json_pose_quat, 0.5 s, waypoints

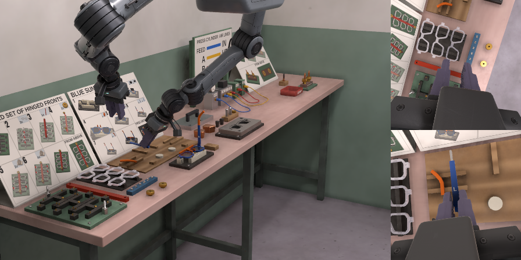R 412 -39 78, 55 10 -83, 9 -99 -6, 12. L 325 221 270, 18 -44 -88, -98 -14 -13, 22. Base. Camera -836 1622 776, 50 -81 -30, -85 -52 -1
{"right": {"position": [0.412, -0.039, 0.078], "rotation": [0.041, -0.955, -0.037, -0.290], "gripper": 0.012}, "left": {"position": [0.325, 0.221, 0.270], "rotation": [0.104, 0.723, -0.646, 0.220], "gripper": 0.022}, "base": [0.000, 0.000, 0.000]}

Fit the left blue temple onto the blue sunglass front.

{"right": {"position": [0.346, -0.045, 0.106], "rotation": [0.211, -0.866, -0.150, -0.427], "gripper": 0.008}, "left": {"position": [0.340, 0.112, 0.236], "rotation": [0.281, 0.857, -0.420, 0.101]}}
